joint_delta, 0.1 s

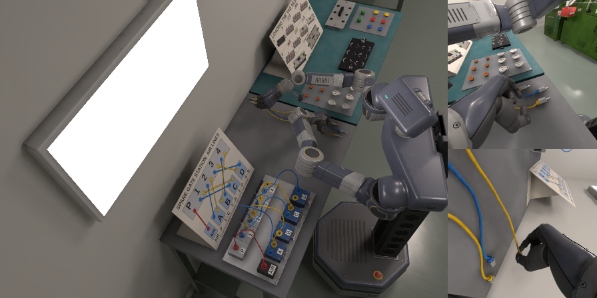R joints 81 64 -83 83 101 -38 -109, 594 -404 66, 78 -24 -57, 31 95 2, 0, tips 15 37 124, 16 58 125, 6 44 65, -10 42 58, -22 41 53. L joints -32 88 -112 46 -28 60 137, 255 -291 37, -45 15 -88, 31 95 0, 9, tips 18 -30 107, 18 -64 108, 6 -43 74, -10 -40 66, -21 -39 60. Torso joints 544. Base. Camera 416 885 1633, 16 -53 -83, -98 -14 -11

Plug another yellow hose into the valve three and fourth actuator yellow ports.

R497555522524506481560500t500504499i500496499m500500501r500500500l500500500 Lt500500501i500500500m500500500l500500500 B500500500
